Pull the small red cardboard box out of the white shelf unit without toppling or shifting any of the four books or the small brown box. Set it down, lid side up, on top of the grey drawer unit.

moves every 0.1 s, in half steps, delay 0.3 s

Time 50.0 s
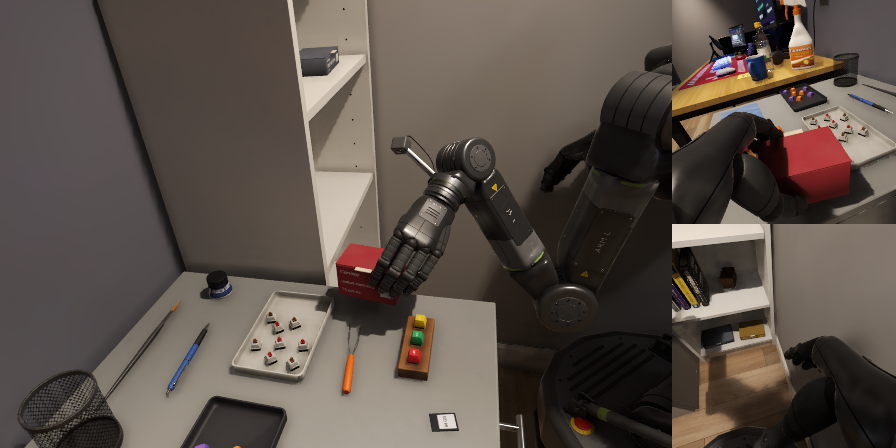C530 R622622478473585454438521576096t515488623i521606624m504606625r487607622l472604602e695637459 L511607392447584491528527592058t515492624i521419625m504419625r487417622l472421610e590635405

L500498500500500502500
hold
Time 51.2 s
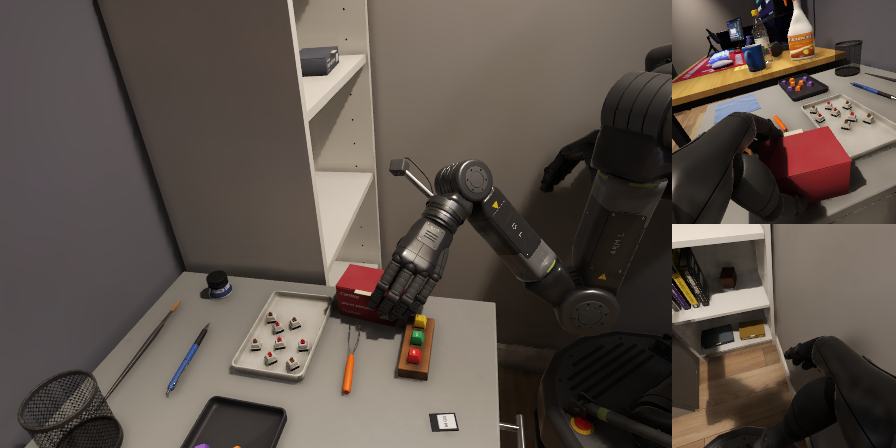C530 R622622478473585454438521576096t515488623i521606624m504606625r487607622l472604602e695637459 L510615391447585493529526592058t515491624i521419625m504418625r487417622l472421610e597636404

Lt500495500i500502500m500501500r500501500
Lt500501500i500499500m500499500r500499500l500499500
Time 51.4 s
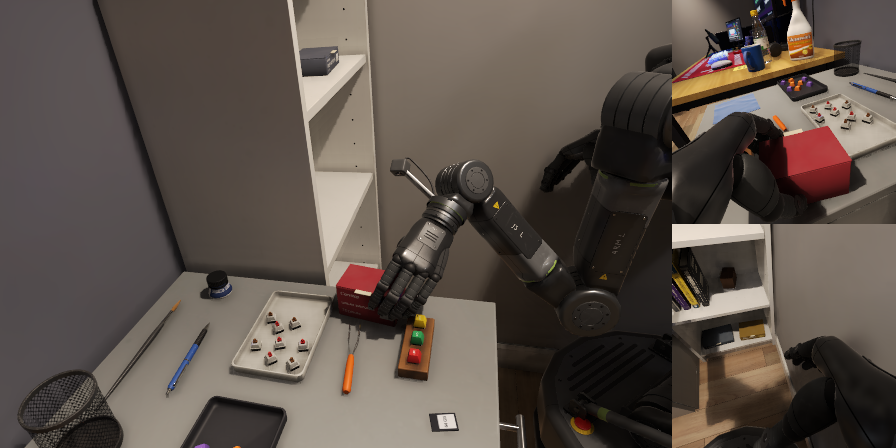C530 R622622478473585454438521576096t515488623i521606624m504606625r487607622l472604602e695637459 L510615391447585493529526592058t515492624i521418625m504418625r487417622l472421610e597636403

Lt500501500i500499500m500499500r500498500l500498500
Lt500502500i500498500m500498500r500498500l500497500
Lt500502500i500498500m500498500r500497500l500497500
Lt499505500i500494500m500494500r500494500l500493500
Lt500509500i500489500m500489500r500489500l500486497
Li500490500m500489500r500490500l500488497
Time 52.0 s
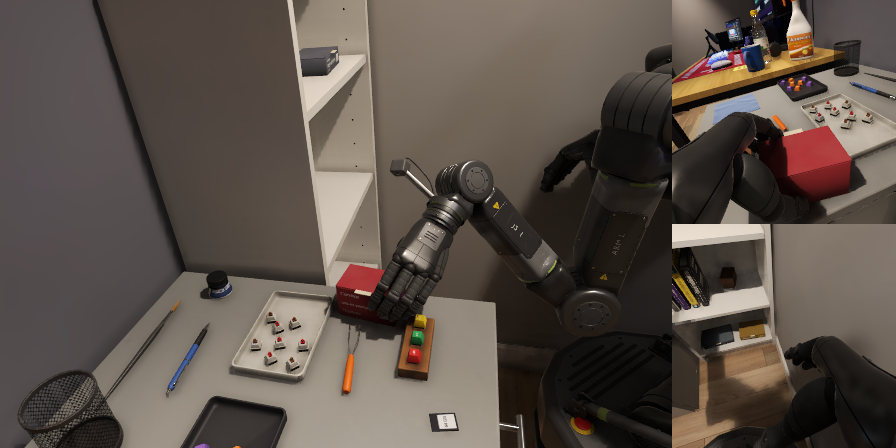C530 R622622478473585454438521576096t515488623i521606624m504606625r487607622l472604602e695637459 L510615391447585493529526592063t516494624i521416625m504416625r487415622l472419610e597636403

Lt500504500l500492497
hold
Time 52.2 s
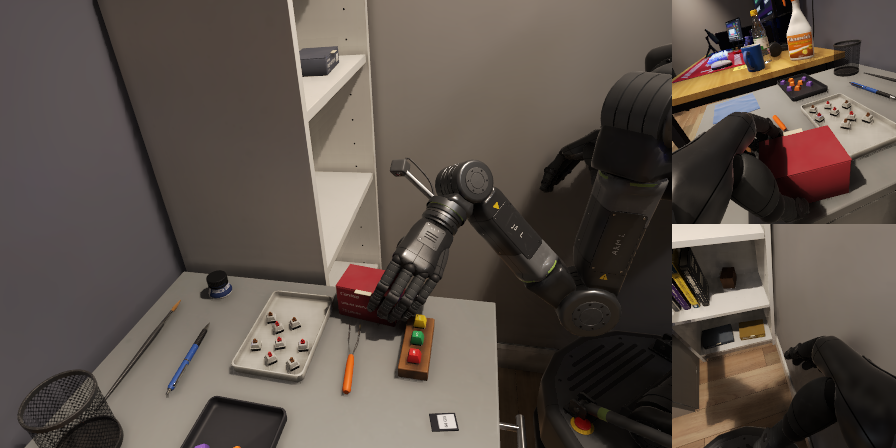C530 R622622478473585454438521576096t515488623i521606624m504606625r487607622l472604602e695637459 L510615391447585493529526592070t515497624i521412625m504413625r487411622l472413610e597636403

hold
L502496500
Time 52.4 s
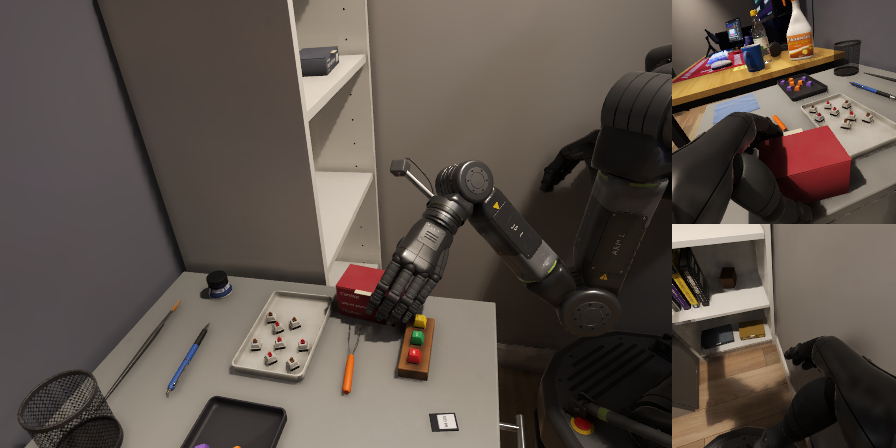C530 R622622478473585454438521576096t515488623i521606624m504606625r487607622l472604602e695637459 L510615391447585493529526592083t515503624i521405625m504405625r487404622l472405607e597636403

L510482499497496506500
L518464499494490511500
L515446510492488515500
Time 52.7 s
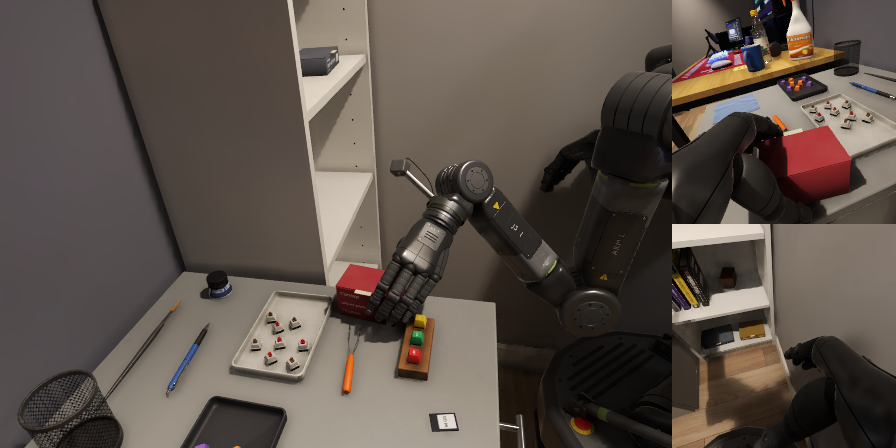C530 R622622478473585454438521576096t515488623i521606624m504606625r487607622l472604602e695637459 L510615391447585493529526592084t515503624i521404625m504404625r487403622l472404607e597636403

L503434525491488517500e457494518
L491428537491488517500e438488525
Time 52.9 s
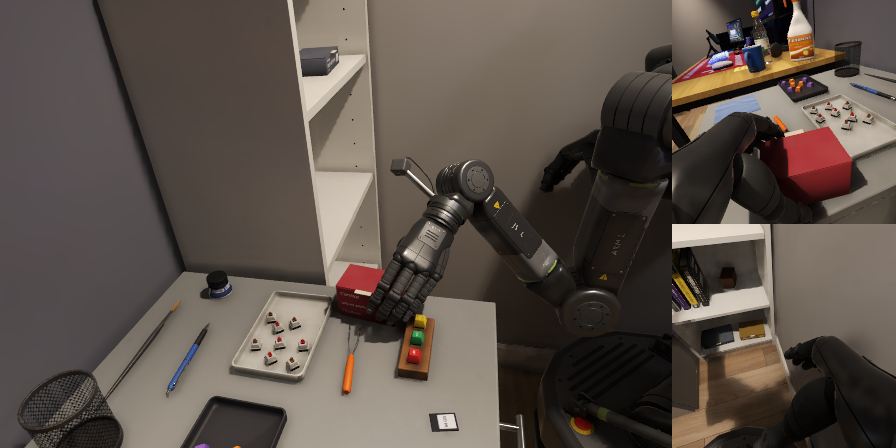C530 R622622478473585454438521576096t515488623i521606624m504606625r487607622l472604602e695637459 L511613391446584492528527592084t515503624i521404625m504403625r487403622l472405607e597636404

L482432542492488515500
L480442540494490511500e446484553
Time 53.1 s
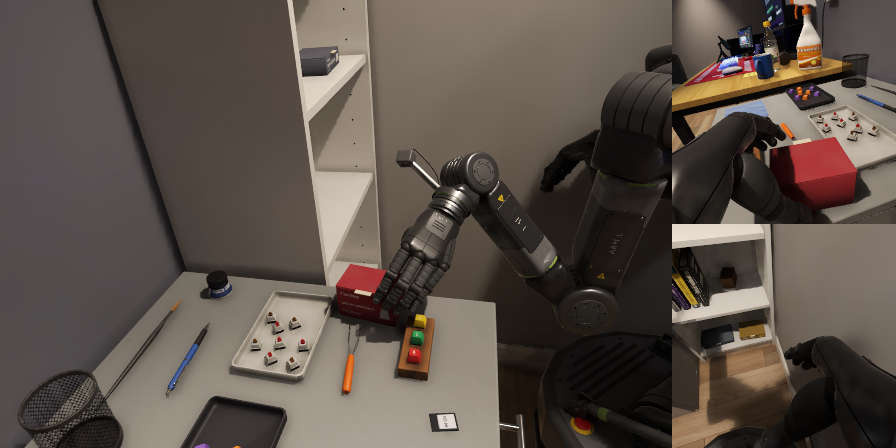C530 R622622478473585454438521576096t515488623i521606624m504606625r487607622l472604602e695637459 L512608391442581487522531593084t515503624i521404625m504403625r487403622l472405607e596636405

L486454530497494510500e467486560
L493474517e488492541
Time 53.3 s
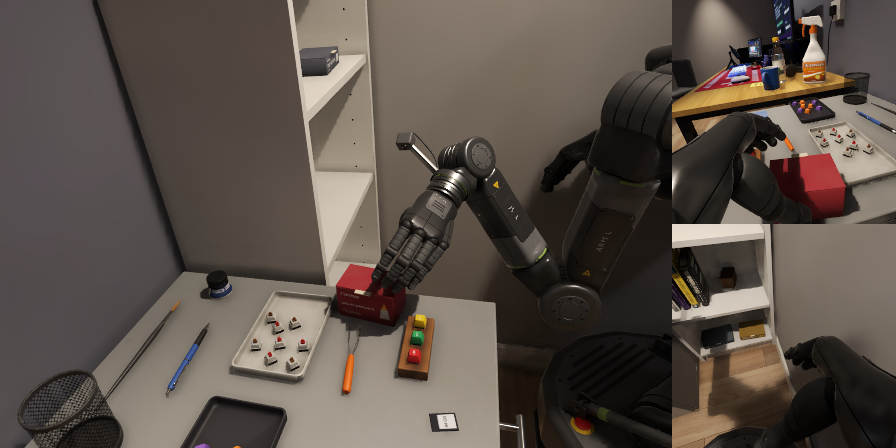C530 R622622478473585454438521576096t515488623i521606624m504606625r487607622l472604602e695637459 L511601395438576482516535592084t515503624i521404625m504403625r487403622l472405607e590635407

L499488506
hold
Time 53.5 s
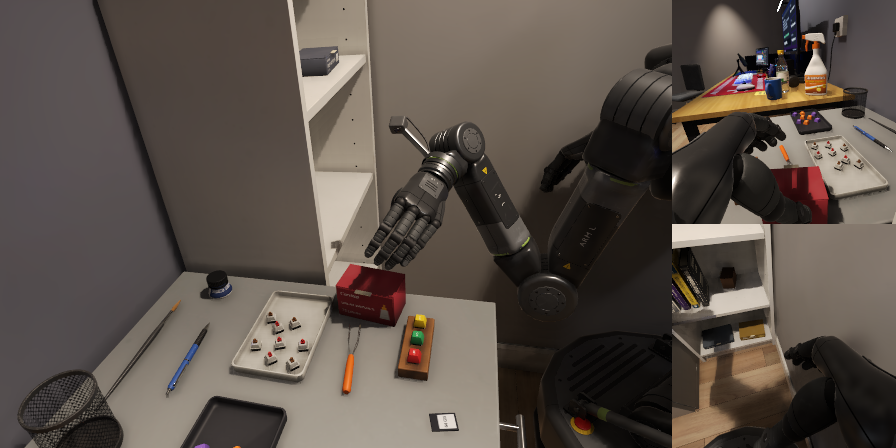C530 R622622478473585454438521576096t515488623i521606624m504606625r487607622l472604602e695637459 L509594399436573477511538592084t515503624i521404625m504403625r487403622l472405607e583633413

hold
hold
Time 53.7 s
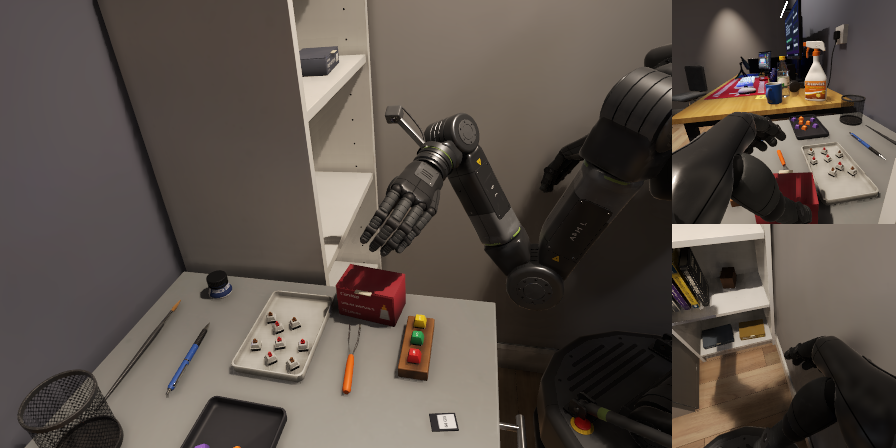C530 R622622478473585454438521576096t515488623i521606624m504606625r487607622l472604602e695637459 L508591401434572476509539592084t515503624i521404625m504403625r487403622l472405607e582632418

hold
hold
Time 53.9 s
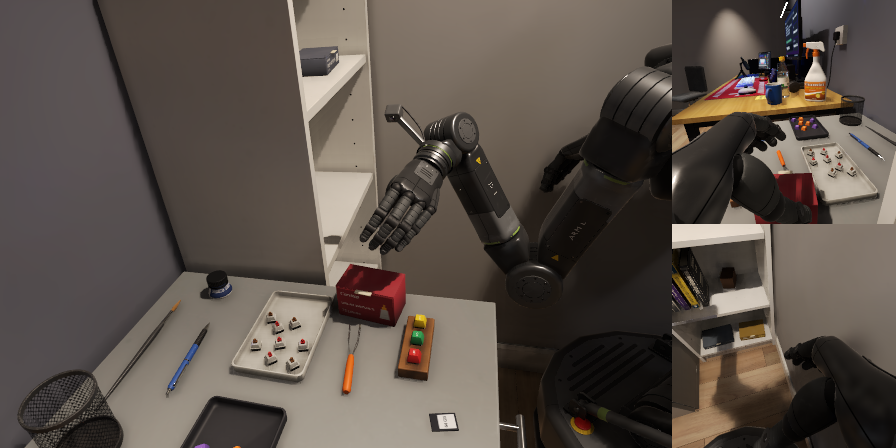C530 R622622478473585454438521576096t515488623i521606624m504606625r487607622l472604602e695637459 L508591401434572476509539592084t515503624i521404625m504403625r487403622l472405607e582632418

hold
hold
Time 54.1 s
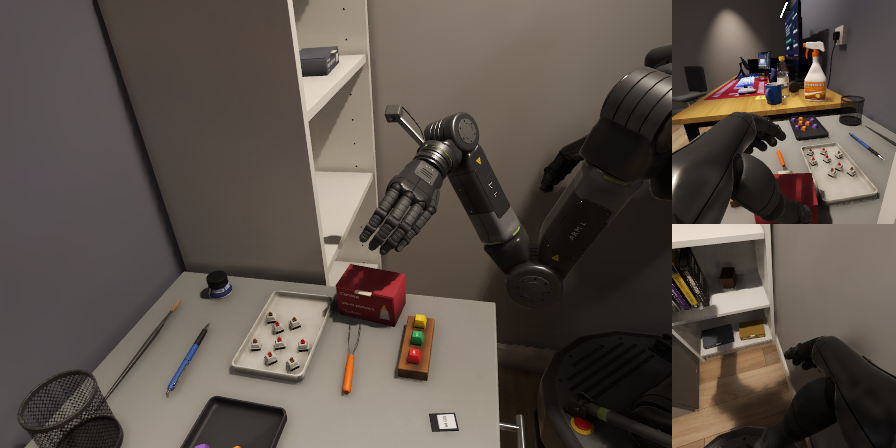C530 R622622478473585454438521576096t515488623i521606624m504606625r487607622l472604602e695637459 L508591401434572476509539592084t515503624i521404625m504403625r487403622l472405607e582632418

hold
hold
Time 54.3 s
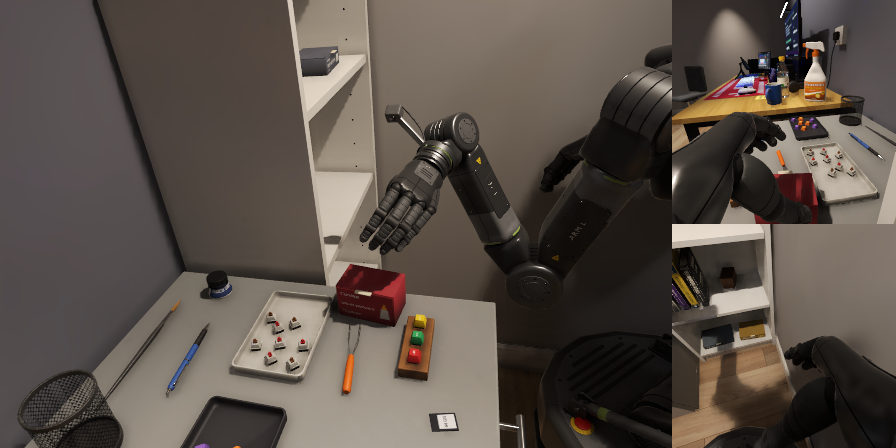C530 R622622478473585454438521576096t515488623i521606624m504606625r487607622l472604602e695637459 L508591401434572477509539592084t515503624i521404625m504403625r487403622l472405607e582632418

hold
hold
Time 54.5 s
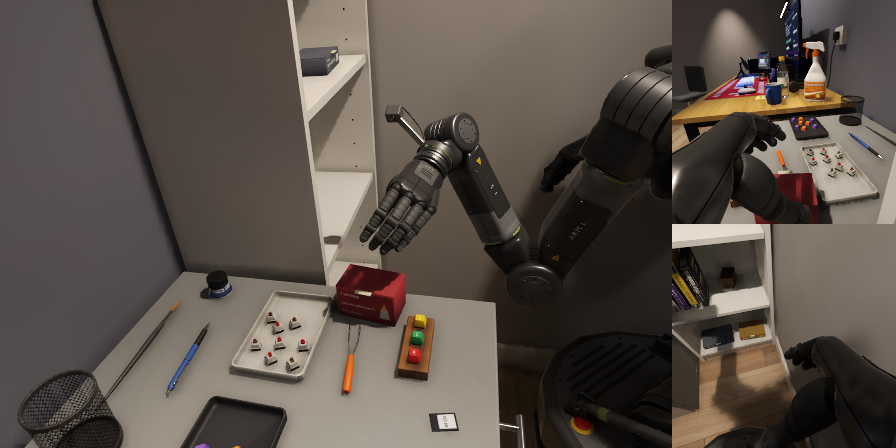C530 R622622478473585454438521576096t515488623i521606624m504606625r487607622l472604602e695637459 L508591401434572477509539592084t515503624i521404625m504403625r487403622l472405607e582632418

done
